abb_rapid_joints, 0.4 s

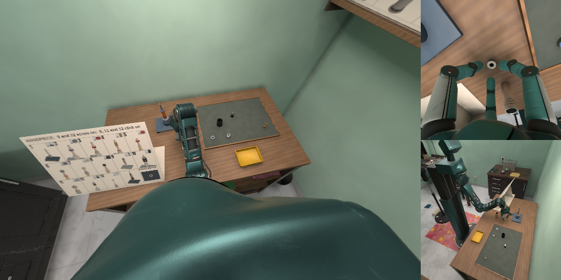R joints 10 24 109 20 -97 157, 528 -41 872, 1 0 -100, -93 -37 0, 34, tips 0 -26 153, 22 13 153, -22 13 153. Torso joints 614. Base. Camera 97 -25 1493, 48 -19 -86, -36 -93 0
MoveAbsJ [10.1,23.8,109.5,20.1,-96.9,156.9], vmax, fine, tool0;
g_MoveTo 34.4;
Set_thumb [0.0,-25.6,152.6];
Set_index [22.2,12.8,153.0];
Set_middle [-21.8,12.6,152.7];
Set_torso [613.7];
Set_base [0.0,0.0,0.0];

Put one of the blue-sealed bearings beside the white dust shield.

MoveAbsJ [6.5,39.2,103.9,20.3,-105.9,160.8], vmax, fine, tool0;
g_MoveTo 34.6;
Set_thumb [0.0,-26.1,152.5];
Set_index [22.4,12.8,152.9];
Set_middle [-22.1,12.3,152.7];
Set_base [0.0,0.1,0.0];
